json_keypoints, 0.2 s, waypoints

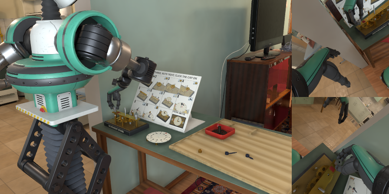R 413 199 921, 1 -1 -100, -18 98 -1, 19, tips 15 31 125, 24 65 126, 6 64 126, -10 40 66, -22 39 59. L 229 382 941, 0 1 -100, -100 0 0, 96, tips 15 12 123, 21 -106 124, 4 -106 125, -13 -107 122, -28 -104 102. Base. Camera -470 -890 1390, 69 66 -29, 68 -73 -5
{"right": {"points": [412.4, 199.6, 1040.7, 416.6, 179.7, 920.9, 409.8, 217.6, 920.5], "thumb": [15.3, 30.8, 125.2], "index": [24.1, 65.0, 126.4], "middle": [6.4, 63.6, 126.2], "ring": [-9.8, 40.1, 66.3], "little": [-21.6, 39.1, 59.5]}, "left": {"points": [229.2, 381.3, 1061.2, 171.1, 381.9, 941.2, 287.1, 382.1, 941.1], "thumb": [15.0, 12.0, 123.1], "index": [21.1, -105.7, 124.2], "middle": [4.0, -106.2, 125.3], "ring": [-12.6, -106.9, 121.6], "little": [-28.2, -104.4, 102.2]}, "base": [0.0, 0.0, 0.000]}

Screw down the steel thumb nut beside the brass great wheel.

{"right": {"points": [412.2, 198.8, 1040.4, 415.0, 186.3, 920.5, 410.9, 209.5, 920.3], "thumb": [15.3, 38.8, 122.2], "index": [23.1, 59.0, 124.4], "middle": [6.4, 60.6, 124.2], "ring": [-9.8, 40.1, 65.3], "little": [-21.4, 39.1, 59.5]}, "left": {"points": [228.9, 380.8, 1061.5, 170.8, 381.4, 941.5, 286.8, 381.6, 941.4]}, "base": [-0.1, -0.1, 0.000]}
